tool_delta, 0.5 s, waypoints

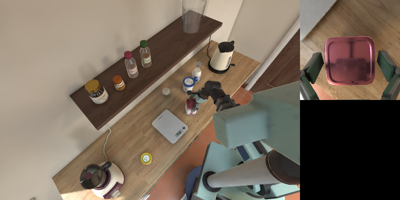R 201 964 530, -42 91 0, 1 0 100, 96. Base. Camera 1060, -9 85 52, 100 10 0

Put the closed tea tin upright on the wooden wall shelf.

R500500500500500500470 B500500500
